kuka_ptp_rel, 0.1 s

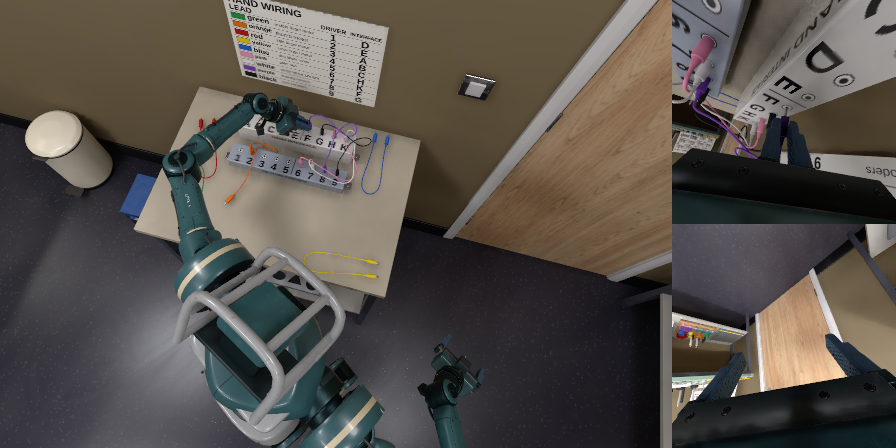R joints 80 89 -109 136 -159 49 -104, 410 -329 99, 71 0 -71, 0 100 0, 110. L joints 58 71 -64 64 119 -51 -57, 570 503 112, 60 -38 -71, 53 85 0, 11. Torso joints 389. Base. Camera 63 -134 1344, 26 24 -93, 74 -68 3

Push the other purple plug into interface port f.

L: PTP_REL {A1 -0.26, A2 -0.08, A3 0.06, A4 -0.14, A5 0.15, A6 0.13, A7 -0.26}
L: GRIP(0.1)
